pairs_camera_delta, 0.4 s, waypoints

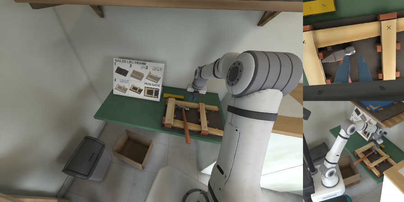R 283 -11 776, 2 62 78, 96 19 -18, 15. Base. Head 29 47. Camera 1508, 0 -68 -73

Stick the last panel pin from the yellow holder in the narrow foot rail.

position x=-35 y=-64 z=+107 rotation rx=+1.2 ry=-1.4 rz=-2.1 | base forward=+0 left=+0 turn_left=+0.0 | head pan=+0.1 tilt=+0.0
